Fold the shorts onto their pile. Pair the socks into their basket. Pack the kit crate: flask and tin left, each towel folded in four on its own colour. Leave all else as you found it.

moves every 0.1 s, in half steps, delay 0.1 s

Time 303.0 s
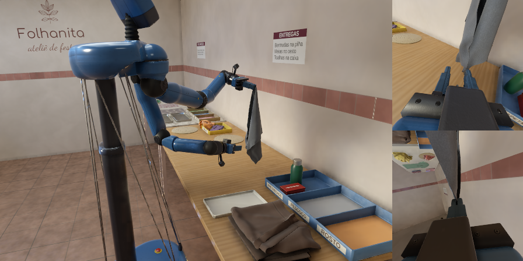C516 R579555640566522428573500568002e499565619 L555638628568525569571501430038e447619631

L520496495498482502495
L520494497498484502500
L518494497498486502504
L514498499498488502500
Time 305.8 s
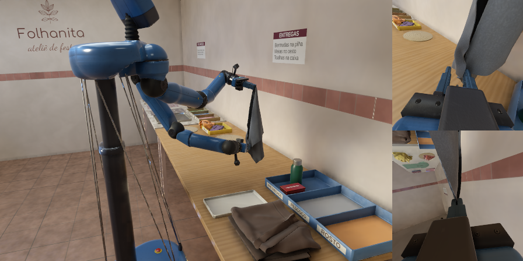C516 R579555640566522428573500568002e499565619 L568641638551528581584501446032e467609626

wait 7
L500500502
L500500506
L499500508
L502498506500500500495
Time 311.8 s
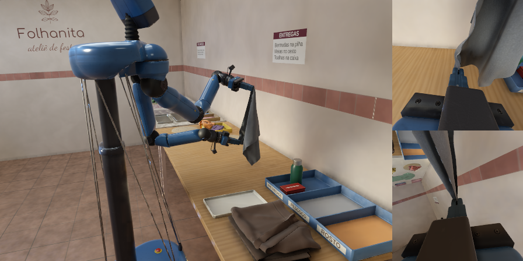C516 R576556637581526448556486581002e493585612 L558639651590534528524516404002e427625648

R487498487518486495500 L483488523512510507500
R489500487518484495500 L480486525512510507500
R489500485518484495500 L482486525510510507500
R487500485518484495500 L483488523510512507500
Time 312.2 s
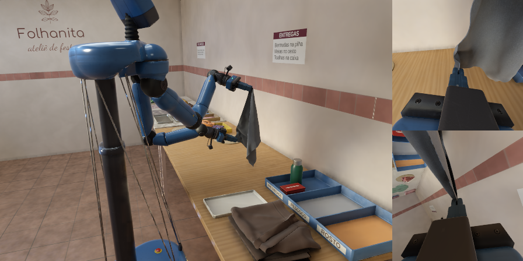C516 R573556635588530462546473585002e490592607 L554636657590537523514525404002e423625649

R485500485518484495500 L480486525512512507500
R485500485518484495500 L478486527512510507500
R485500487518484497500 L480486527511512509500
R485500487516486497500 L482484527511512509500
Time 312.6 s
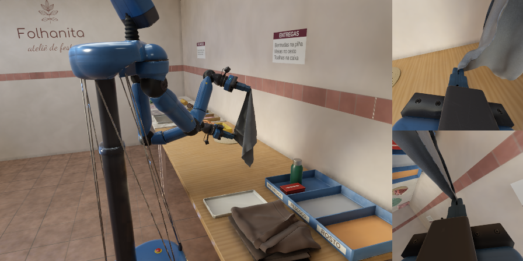C516 R570557631592531478534460585002e488598602 L550633662590540518504533406002e419626649

R485502487518490501500 L482484527513510509500
R487504485520492505500 L480486525517508509500
R487504483518494507500 L480484525517508509500
R487508481518494507500 L480482527517508509500
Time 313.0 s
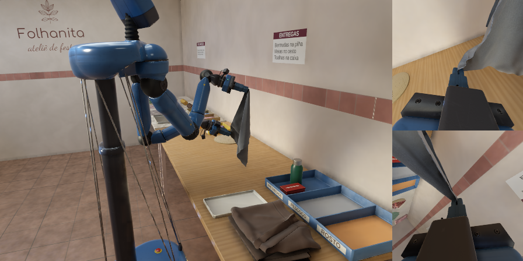C516 R567557629594534491527448581002e487602597 L546630668588544515494543410002e418626649

R487512481520496507500 L480480529519508511500
R487514481520496507500 L480478529519508511500
R487518483518494507500 L478474529517508511500
R487520485518494507500 L476474531519508511500
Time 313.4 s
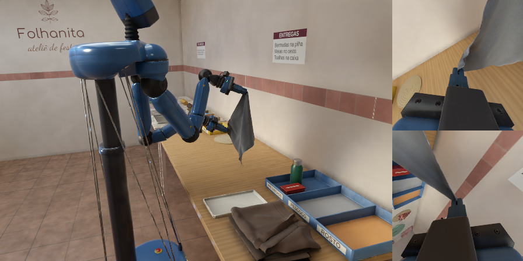C516 R564560625592540500527438574002e487605594 L541626674586549516485554417002e419626649

R487520483520496507500 L478474527519508511500
R487522481520496507500 L478474525519508509500
R487524483518494505500 L478476525517508509500
R487524483518494505500 L477480521517508511500
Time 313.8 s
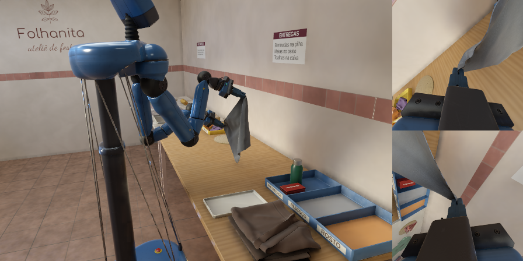C516 R561564621589544509528430566002e486609588 L536620681583553518475564427002e421625650

R487522487518494507500 L479480519517506509500
R485522489516496507500 L483482517517506509500
R485524489513502509500 L483484515515510511500
R487528491513506513500 L483486515513512511500
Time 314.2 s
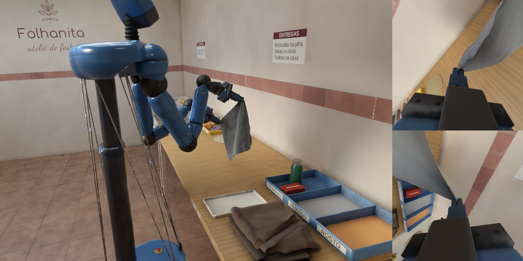C516 R558570618587546519529423557002e484613581 L531615685580557521466571438002e423625650

R487534491513508515500 L483486515513512511500
R485540489513508515500 L485484513515510511500
R485544489513508515500 L485482511513510511500
R485546491513508517500 L483484511513512511500
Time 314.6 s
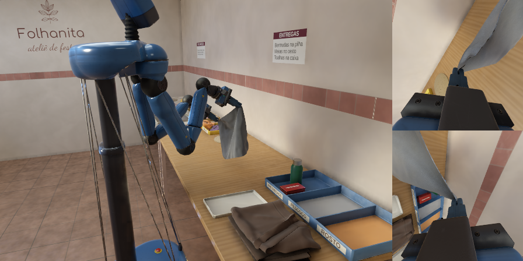C516 R554578616582554520541421546002e480616576 L527612689576561520454574451002e427625653

R485546491511508517500 L483486511513512511500
R484546493511508515500 L485486511513512511500
R484546495511508515500 L487488513513512511500
R484546495511508515500 L487490511513510511500
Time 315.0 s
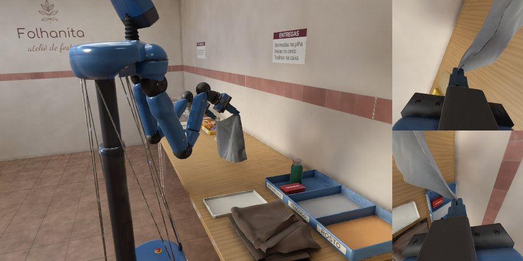C516 R551588614577561520551423537002e477619572 L524609691573565520445574462002e430625654

R484546493511508513500 L488488507511508509500
R486544493511508511500 L488488505511508509500
R488540493509506511500 L490492505509508509500
R490534495507504510500 L492494507508508506500
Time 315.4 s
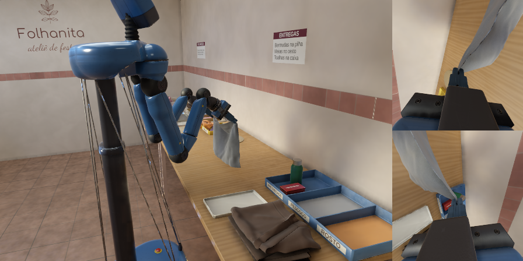C516 R548598613572566521561425527002e472621566 L521606693570568521437573473002e433624656

R492528496505504508500 L494494506508506504500
R494522498506504506500 L494494504506504504500
R496512498
hold
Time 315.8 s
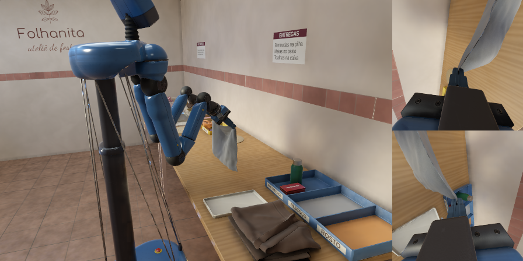C516 R546605612568570522567429521002e469623562 L519605695568570522433571480002e435624657

hold
R500500500
hold
hold
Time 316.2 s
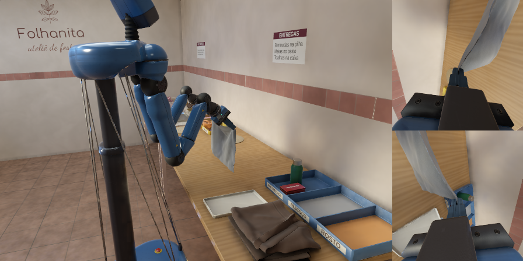C516 R546605612568570522567429521002e469623562 L519605694568570522433571480002e435624657

hold
hold
hold
hold
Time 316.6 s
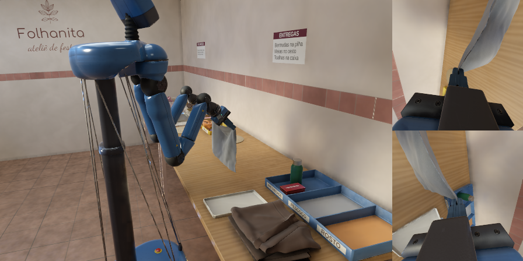C516 R546605612568570522567429521002e469623562 L519605694568570522433571480002e435624657

hold
hold
hold
hold
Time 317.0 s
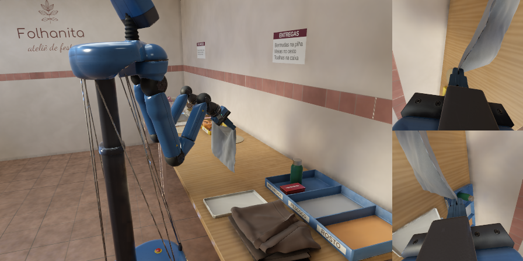C516 R546605612568570522567429521002e469623562 L519605694568570522433571480002e435624657

hold
hold
hold
hold
hold
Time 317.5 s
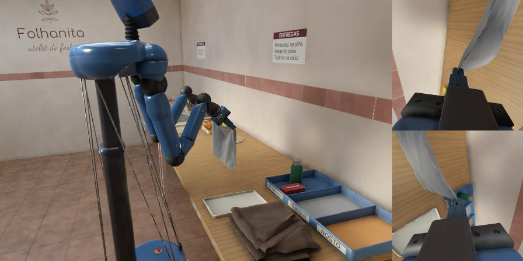C516 R546605612568570522567428521002e469623562 L519605694568570522433571480002e435624657

R504508500 L502508500
R506520500 L506520502
R510530501 L508528506
R512534501 L509532509
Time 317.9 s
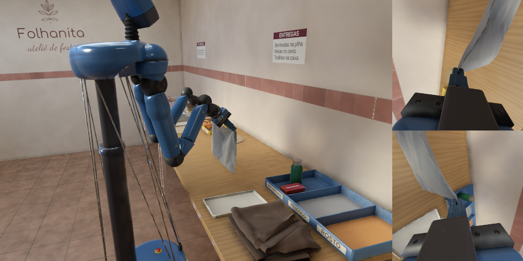C516 R547608612568570522567429521002e468623561 L520608695568570521433571480002e434624657

R512532501 L510532507
R512530503 L510530505
R514526503 L514524505
R516522503 L518520505
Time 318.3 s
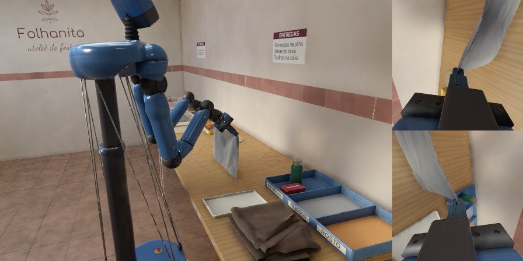C516 R550615613568570522567429521002e466624558 L523615696568570521433571480002e431625655

R520520505 L520520505
R524518508 L524518508
R528514508 L528516508
R528514506 L528518508
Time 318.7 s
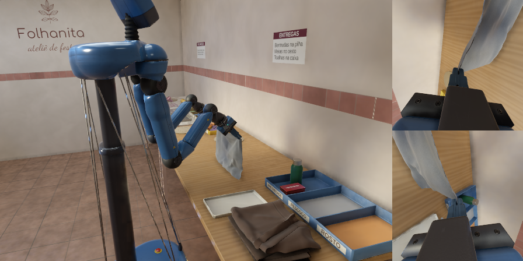C516 R555619614568570522567429521002e466624558 L528619698568570521433571480002e431624655

R528516506 L528518506
R526518508 L526518506
R525520510 L526520508
R525522512 L526522508
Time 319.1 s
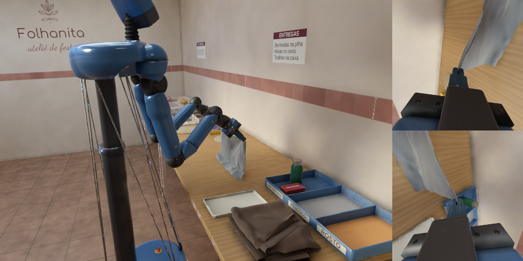C516 R561624616568570522567429521002e469623560 L534624699568570521433571480002e434624656

R525526510 L527524510
R528528506 L527526510
R528526506 L527528510
R528526506 L528528508
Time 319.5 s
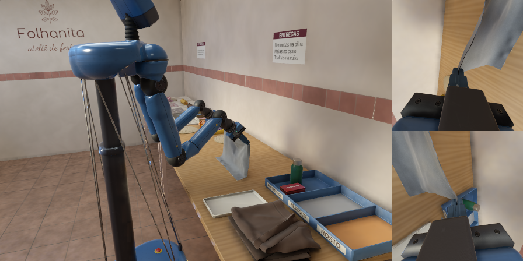C516 R568630618568570522567429521002e471623561 L541630702568570521433571480002e438623658

R526528508 L526530508
R523528509 L523530509
R523528509 L521528509
R524528508 L522528507
